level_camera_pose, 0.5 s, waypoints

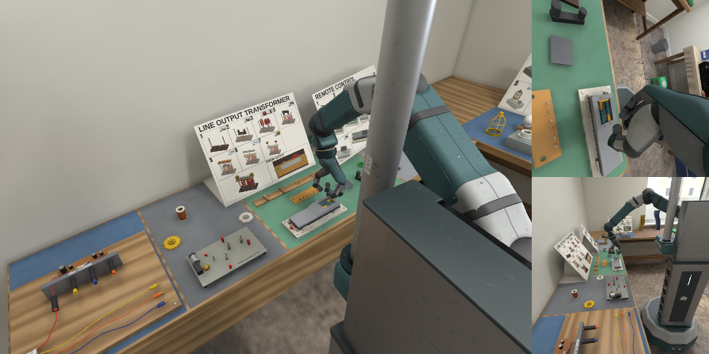R 140 703 800, -46 89 -10, 82 37 -44, 6, tips 18 32 107, 18 62 108, 7 44 74. Base. Camera 785, -4 61 79, 100 6 0
R535676450454589490582537456006t500500500i500500500m500500500 B500500500

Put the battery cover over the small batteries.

R532674452443580481580559512006t500499500
